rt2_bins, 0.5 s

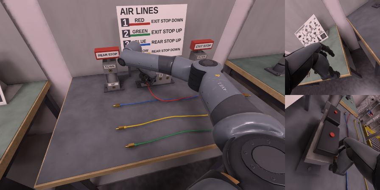R 642 -345 42, 8 14 -99, -55 -82 -16, 2, tips 16 33 106, 25 57 110, 6 45 63, -14 43 57. L 439 373 164, 0 0 -100, -100 -1 0, 38, tips 17 -9 123, 27 -84 125, 6 -44 75, -13 -40 67. Base. Head -28 42. Camera 124 -40 495, 66 -35 -67, -47 -88 0

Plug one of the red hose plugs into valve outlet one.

0 128 127 129 128 128 128 255 128 121 132 128 133 132 128 128 128 128 129 127 128 128 128 128 128 128 153 128 128 128 128 128 128 128 128 128 128 128 128 128 128 128 128 128
